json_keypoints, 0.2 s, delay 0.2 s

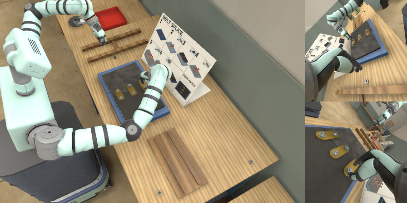R 589 -33 926, -1 3 -100, -24 97 3, 15, tips 13 20 105, 13 59 105, 5 37 63. L 470 271 1004, -1 1 -100, -42 91 1, 0, tips 12 -49 99, 17 -33 102, 4 -36 102. Base. Camera 290 -717 1887, 25 50 -83, 90 -44 0
{"right": {"points": [589.9, -36.5, 1045.7, 593.3, -50.3, 925.2, 585.1, -16.3, 926.2], "thumb": [12.9, 20.1, 104.6], "index": [12.9, 58.7, 105.2], "middle": [5.0, 36.6, 62.7]}, "left": {"points": [471.8, 270.2, 1123.7, 466.3, 280.1, 1003.8, 474.7, 261.9, 1003.6], "thumb": [11.5, -49.0, 98.8], "index": [16.6, -32.7, 101.6], "middle": [3.6, -36.4, 102.3]}, "base": [0.0, 0.0, 0.000]}

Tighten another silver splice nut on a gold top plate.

{"right": {"points": [590.3, -36.6, 1033.5, 593.7, -50.6, 913.1, 585.3, -16.3, 914.0], "thumb": [12.8, 20.1, 104.6], "index": [12.9, 58.9, 105.2], "middle": [5.0, 36.6, 62.2]}, "left": {"points": [471.7, 270.1, 1123.8, 466.2, 280.0, 1003.9, 474.6, 261.8, 1003.7], "thumb": [14.4, -49.3, 98.3], "index": [16.4, -31.0, 100.7], "middle": [3.7, -36.9, 102.0]}, "base": [0.1, 0.0, 0.000]}
